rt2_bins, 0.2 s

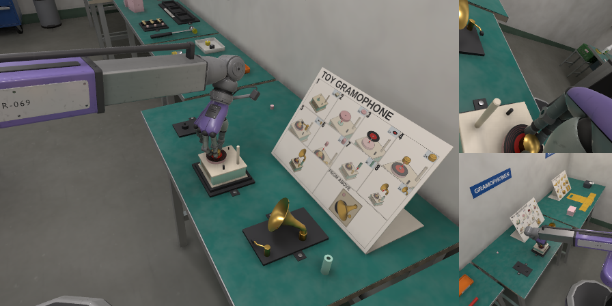R 665 70 85, 0 0 -100, -81 -59 0, 17, tips 16 31 121, 23 63 123, 6 62 122, -8 29 64, -17 31 57. Base. Camera 375 -658 692, 33 71 -62, 91 -42 -1

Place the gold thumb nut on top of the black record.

0 128 128 128 128 128 127 249 128 128 128 128 128 128 128 128 128 128 128 128 128 128 128 128 128 128
